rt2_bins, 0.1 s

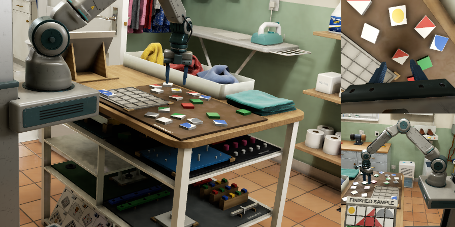R 609 -70 83, -1 0 -100, 67 -74 0, 57. Base. Camera -800 -1265 523, 72 62 -30, 67 -74 8

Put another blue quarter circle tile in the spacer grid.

0 143 118 125 128 128 115 123 128 128 128
